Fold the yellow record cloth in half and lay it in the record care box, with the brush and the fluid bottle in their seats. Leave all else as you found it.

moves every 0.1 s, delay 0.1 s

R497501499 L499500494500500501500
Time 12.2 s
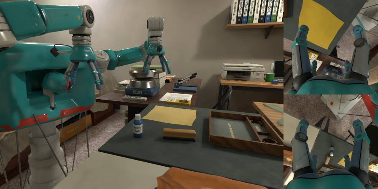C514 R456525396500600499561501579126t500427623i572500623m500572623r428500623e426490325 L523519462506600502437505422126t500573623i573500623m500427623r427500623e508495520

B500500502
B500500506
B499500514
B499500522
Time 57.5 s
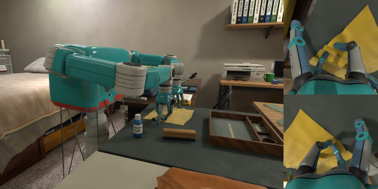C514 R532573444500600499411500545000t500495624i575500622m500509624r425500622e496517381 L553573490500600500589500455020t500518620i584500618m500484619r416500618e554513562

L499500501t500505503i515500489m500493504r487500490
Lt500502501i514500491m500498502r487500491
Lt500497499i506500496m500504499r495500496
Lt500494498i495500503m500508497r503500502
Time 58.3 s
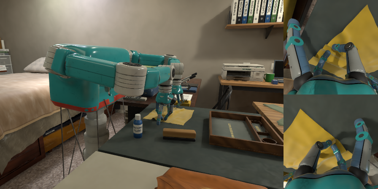C514 R532573444500600499411500545000t500495624i575500622m500509624r425500622e496518381 L553573490500600500589500455012t500514620i589500614m500489619r410500614e554513562

L499501500r497500497
L500501500
L499501500r494500495
L499501500
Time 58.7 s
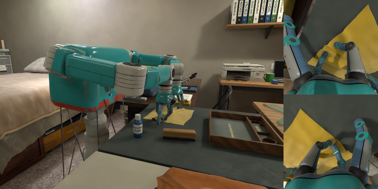C514 R532573444500600499411500545000t500495624i575500622m500509624r425500622e496518381 L553574490500600500589500455026t500520623i596500609m500480623r409500613e554513562

hold
Lr498500498
hold
hold
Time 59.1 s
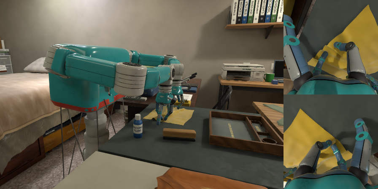C514 R532573444500600499411500545000t500495624i575500622m500509624r425500622e496518381 L553574490500600500589500455026t500520623i596500608m500480623r403500608e554514562

Lt500495500m500504500
hold
Lm500505500
Lt500494500m500506500
Lt500495500m500501500
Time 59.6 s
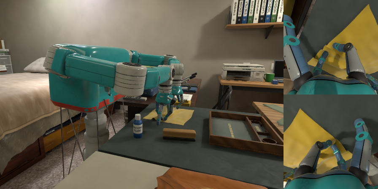C514 R532573444500600499411500545000t500495624i575500622m500509624r425500622e496518381 L553574490500600500589500454020t500515623i596500608m500482624r403500608e554514562

Lt500495500
L500500500t500494499
Lt500494500
Lt500495500
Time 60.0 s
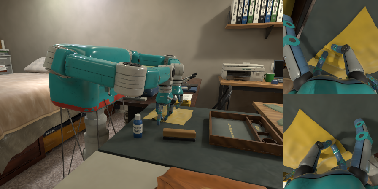C514 R532573444500600499411500545000t500495624i575500622m500509624r425500622e496518381 L553574490500600500589500454014t500509623i596500608m500481624r403500608e554513562

Lt500495500
Lt500494499
Lt500497499m500502499
L498501501t500495497i499500501m500508497r502500501
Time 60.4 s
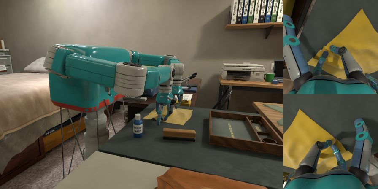C514 R532573444500600499411500545000t500495624i575500622m500509624r425500622e496518381 L553574490500600500589500455009t500505624i596500608m500482624r403500608e554513562

Lt500492495i498500502m500513495r505500504
Lt500491495i495500504m500513494r505500504
Li495500504r505500504
L499500500i495500504r505500504
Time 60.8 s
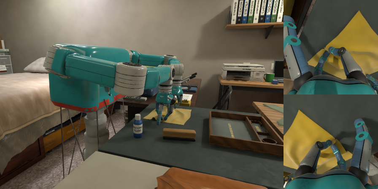C514 R532573444500600499411500545000t500495624i575500622m500509624r425500622e496518381 L553574490500600500589500455000t500501622i593500611m500488621r408500612e554514562

Li495500504r505500504
L499501501i494500504r506500504
Li494500504r506500504
Li494500504r506500503
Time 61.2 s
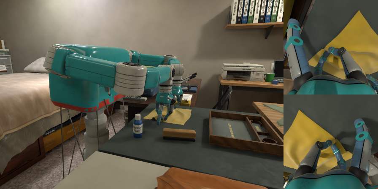C514 R532573444500600499411500545000t500495624i575500622m500509624r425500622e496517381 L553574490500600500589500455000t500501622i587500615m500487621r414500616e554514562

Li494500503r506500503
Li494500503r506500503
Li494500503
Lr504500502
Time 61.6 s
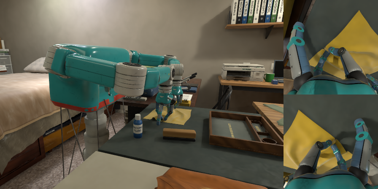C514 R532573444500600499411500545000t500495624i575500622m500509624r425500622e496518381 L553575490500600500589500455000t500501622i580500619m500487621r421500620e554514562

L499500500i496500502r504500502
R500496500 L499499500
R500494500 L499497501
R500493500 L499495501
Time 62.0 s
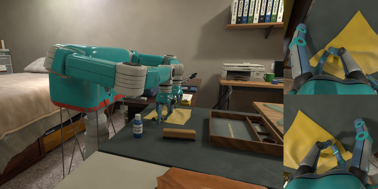C514 R532573444500600499411500545000t500495624i575500622m500509624r425500622e496517381 L553574490500600500589500455000t500501622i576500621m500487621r424500622e554514562

R500493500 L499492500
R500492500 L500491499
R500490500 L500490499
R500489500 L500489500
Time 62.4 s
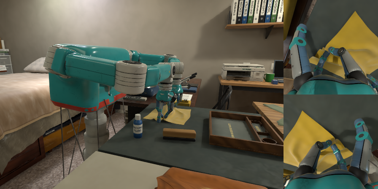C514 R532570443500600499411500545000t500495624i575500622m500509624r425500622e496516381 L553572490500600500589500454000t500501622i576500622m500487621r425500622e554513562

R500489500 L499487500
R500488500 L499487499
R500488500 L499487499
R500488500 L499487500
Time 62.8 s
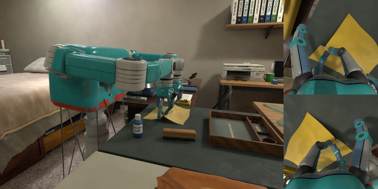C514 R533565443500600499411500545000t500495624i575500622m500509624r425500622e496514381 L553567490500600500589500454000t500501622i576500622m500487621r425500622e554510562

R499488500 L499487501
R499487500 L499486501
R500489500 L499488500
L499493500
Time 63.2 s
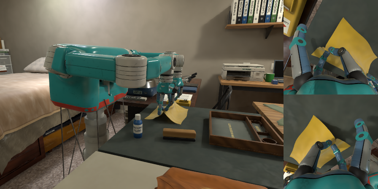C514 R533561443500600499411501545000t500495624i575500622m500509624r425500622e496511381 L553562490500600500589500455000t500501622i576500622m500487621r425500622e554507562

R499498500
hold
hold
R499497501 L500497500
R500495501 L500495500
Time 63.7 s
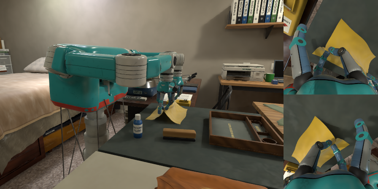C514 R533560443500600499411500545000t500495624i575500622m500509624r425500622e496511381 L553561490500600500589500455000t500501622i576500622m500487621r425500622e554507562

R500492500 L499492501
R499490500500500499500 L499490501500500499500
R499487500499499498500 L499488501
R500485500 L499486500499499499500
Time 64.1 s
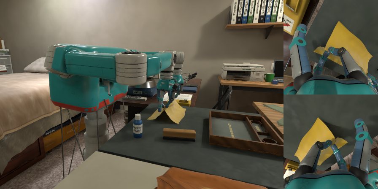C514 R533557443501600499411501545000t500495624i575500622m500509624r425500622e497509381 L553558490501600500589499454000t500501622i576500622m500487621r425500622e554505562

R501484499 L500483500499499498500
R501483499500500499500 L500481500
R501481498499499498500 L500480499499499498500
R502480498499499498500 L501480499
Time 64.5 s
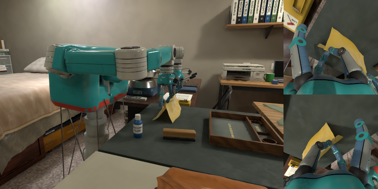C514 R534551443503600499410503544000t500495624i575500622m500509624r425500622e497506381 L553551490503600499589497455000t500501622i576500622m500488621r425500622e554502563

R503481497499499498500 L502481498499499498500
R503482496499499498500 L503482496
R503483496499499498500 L504482496500499498500
R504484496500499498500 L504482495499499498500
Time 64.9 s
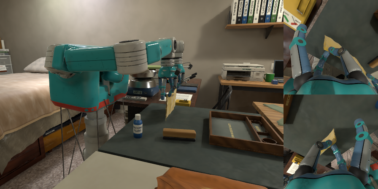C514 R535543441506600497410506543000t500495624i575500622m500509624r425500622e496501381 L555544489505600498590494457000t500501622i576500622m500488621r425500622e554498562

R506485495500499498500 L505484495499499498500
R506486494499499498500 L505486495499499498500
R506488494 L506488495499499498500
R506489495499500498500 L506489495
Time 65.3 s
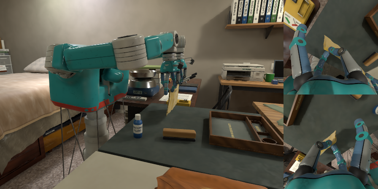C514 R538537439508600496409509541000t500495624i575500622m500509624r425500622e496498380 L557538486508600496591491458000t500501622i576500622m500488621r425500622e554495560

R506491495 L505491496500500498500
R505493496499499499500 L504492496
R504495497500499499500 L503494496499499499500
R503495498 L503496497499499499500
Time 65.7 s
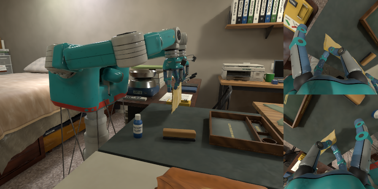C514 R541534437510599495409511541000t500495624i575500622m500509624r425500622e496496380 L560534484510599496590489459000t500501622i576500622m500488621r425500622e554493558

R502496498500500499500 L502497498
R501497499 L501497499
hold
hold
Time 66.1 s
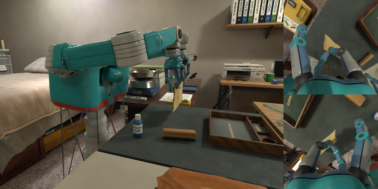C514 R542533436511599496409512541000t500495624i575500622m500508624r425500622e495495380 L561534483511599496591488459000t500501622i576500622m500488621r425500622e554493557

hold
hold
hold
hold
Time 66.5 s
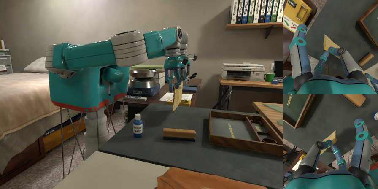C514 R542533436511599496409512541000t500495624i575500622m500508624r425500622e496495380 L561534483511599496591488459000t500501622i576500622m500488621r425500622e554493557

hold
hold
hold
hold
hold
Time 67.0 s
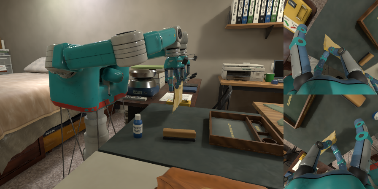C514 R542533436511599496409512540000t500495624i575500622m500508624r425500622e496495380 L561534483511599496591488460000t500501622i576500622m500488621r425500622e554493557

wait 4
R500499499499499500500 L500499499500499499500
R500499497499497500500 L500498498500498499500
R501498496 L501498496
R502497494500499499500 L502497494499499499500
R503497492499500498500 L503497491
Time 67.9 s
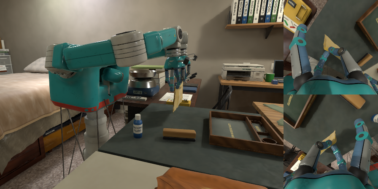C514 R542534435511599495408512538000t500495624i575500622m500508624r425500622e495495380 L562533482512599496591487461000t500501622i576500622m500488621r425500622e554493556

R504498490499500497500 L504497489499500498500
R505498488 L505497488499500497500
R506497487499500498500 L507496487499500497500
R507496485499500497500 L508496485499500497500
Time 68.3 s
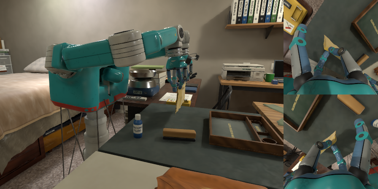C514 R545533431514599494409515538000t500495624i575500622m500508624r425500622e494495377 L564533478515599495591484462000t500501622i576500622m500488621r425500622e554492552

R508496483499500496500 L509496484498500496500
R509496482498500496500 L510496482498500496500
R510496481498501495500 L511496482498500496500
R512497480498500495500 L511496480498500495500
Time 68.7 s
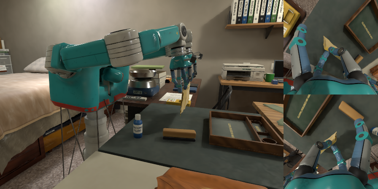C514 R548532424519598492409520537000t500495624i575500622m500508624r425500622e492495374 L568532471519598493590479462000t500501622i576500622m500488621r425500622e554492546

R514498479498500495500 L511497479498500495500
R516498480498500494500e495497494 L513497479498500494500
R516497480498500494500 L515497480498500494500
R516496480497500494500 L516498480497500494500
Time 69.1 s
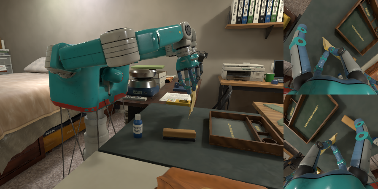C514 R555532415526596490411528537000t500495624i575500622m500508624r425500622e490494371 L574531462526596490589472463000t500501622i576500622m500488621r425500622e554491538

R516498480497500494500 L517500480497500493500
R518499481497500493500 L518499480497500493500
R519499481497500492500 L518498480497500493500
R519499480497500492500 L518499480497500492500
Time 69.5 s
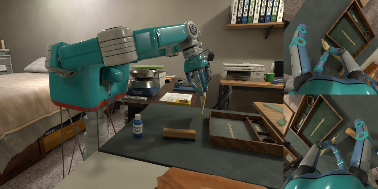C514 R563531406535593486414537536000t500495624i575500622m500508624r425500622e488494369 L582531453535593487585463464000t500501622i576500622m500488621r425500622e553491531

R519499479497500492500 L519500480497500491500
R518500480497500492500 L519500480497500491500
R519501482497500492500 L520501481496501492500
R520501484497500492500 L520501484496501492500
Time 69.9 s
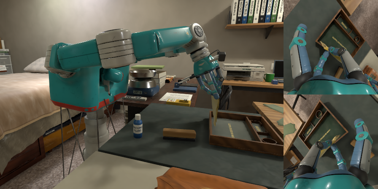C514 R572531397545587482419548534000t500495624i575500622m500508624r425500622e487496368 L591531444546587483580451466000t500501622i576500622m500488621r425500622e551492524

R520501486497500492500 L520502487497500492500
R519502488497500492500 L520502488497500492500
R519502490497500493500 L519502490497500493500
R519503492497500494500 L519503492497500494500
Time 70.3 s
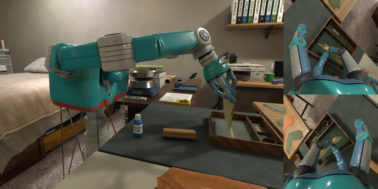C514 R581533391555581479425559532000t500495624i575500622m500508624r425500622e488498368 L600533438555581479574441468000t500501622i576500622m500488621r425500622e550495518

R519504493498500494500 L518504492498500495500
R517506493498500495500 L517506493498500495500
R515507494498500495500 L515506494498500495500
R513507495498500496500 L513507495498500495500
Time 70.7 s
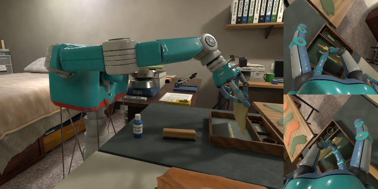C514 R589535387561576476430565530000t500495624i575500622m500508624r425500622e491501371 L609535434561576476569434470000t500501622i576500622m500488621r425500622e548497514

R512507496499500496500 L511506495499500496500
R510506496499500496500 L509506496499500497500
R508505497499500497500 L508505497499500497500
R507504498499500498500 L507505498499500498500
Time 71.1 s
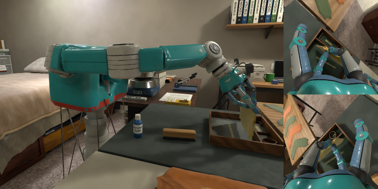C514 R595539385565571475434570528000t500495624i575500622m500508624r425500622e492504374 L614538432565571475565430471000t500501622i576500622m500488621r425500622e547500510

R505503498 L505503498499500498500
R503501498500500499500 L504501499
R501500499500500499500 L502500499
hold
